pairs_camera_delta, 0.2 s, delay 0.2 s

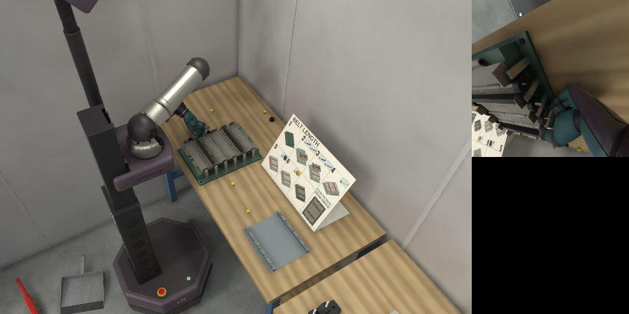R -143 -127 2011, 91 33 -26, -2 65 76, 24, tips 15 20 124, 15 74 125, 6 43 74, -10 40 65, -21 39 59. Base. Camera 1488, 1 -66 -75

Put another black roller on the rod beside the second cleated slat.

position x=-51 y=-51 z=+42 rotation rx=+8.2 ry=-9.8 rz=+6.4 grip=-1 thumb thumb_x=+0 thumb_y=+0 thumb_z=+0 index index_x=+0 index_y=+0 index_z=+0 middle middle_x=+0 middle_y=+0 middle_z=+1 ring ring_x=+0 ring_y=+0 ring_z=+0 little little_x=+0 little_y=+0 little_z=+0
